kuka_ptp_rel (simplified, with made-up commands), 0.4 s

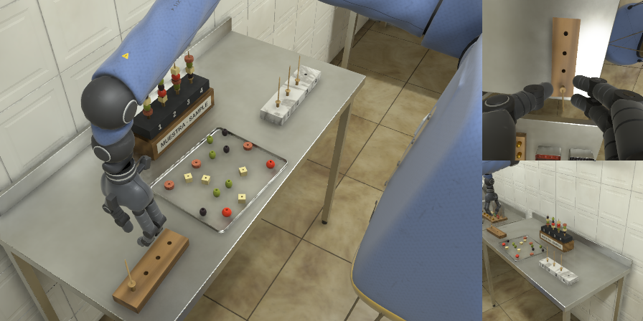R joints 100 -5 -108 96 -71 8 5, 614 251 189, -1 -1 -100, -99 -12 1, 26, tips 0 -25 177, 15 24 178, -15 24 178. Torso joints 855. Base. Camera 46 667 1070, 41 -58 -71, -82 -58 0

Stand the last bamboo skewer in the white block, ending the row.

PTP_REL {A1 -0.19, A2 -4.85, A3 0.29, A4 -5.07, A5 -0.19, A6 1.31, A7 -0.43}
GRIP(27.0)
